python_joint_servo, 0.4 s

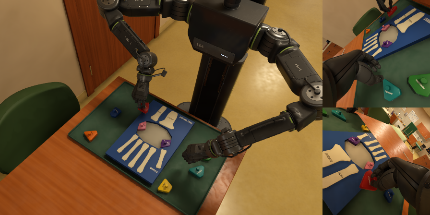R joints 95 58 -122 134 33 -56 80, 425 -158 80, -1 0 -100, 95 31 -1, 4, tips 12 31 104, 20 48 105, 5 48 105, -9 36 47, -18 35 42. L joints 97 45 -121 93 120 -32 -43, 531 150 76, 0 1 -100, -34 94 1, 17, tips 13 -24 104, 20 -54 106, 5 -54 105, -8 -33 55, -18 -33 50. Torso joints 670. Base. Camera 1009 244 948, -55 -29 -78, -54 84 6
right.servo_j([1.665, 1.006, -2.126, 2.336, 0.580, -0.974, 1.394])
right.gripper.move(0.004)
right.move_thumb(0.012, 0.031, 0.104)
right.move_index(0.020, 0.048, 0.105)
right.move_middle(0.005, 0.048, 0.105)
right.move_ring(-0.009, 0.036, 0.047)
right.move_little(-0.018, 0.035, 0.042)
left.servo_j([1.691, 0.792, -2.116, 1.631, 2.093, -0.558, -0.744])
left.gripper.move(0.017)
left.move_thumb(0.013, -0.024, 0.104)
left.move_index(0.020, -0.054, 0.106)
left.move_middle(0.005, -0.054, 0.105)
left.move_ring(-0.008, -0.033, 0.055)
left.move_little(-0.018, -0.033, 0.050)
torso.move(0.670)
base.move(0.000, 0.000, 0.000)

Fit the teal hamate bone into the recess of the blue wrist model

right.servo_j([1.717, 0.622, -2.132, 2.042, 0.820, -0.652, 1.059])
right.gripper.move(0.000)
right.move_thumb(0.013, 0.042, 0.100)
right.move_index(0.019, 0.042, 0.103)
right.move_middle(0.005, 0.044, 0.103)
left.servo_j([1.511, 0.794, -1.906, 1.387, 2.279, -0.913, -1.323])
left.move_thumb(0.013, -0.025, 0.104)
left.move_ring(-0.009, -0.033, 0.055)
left.move_little(-0.017, -0.033, 0.049)
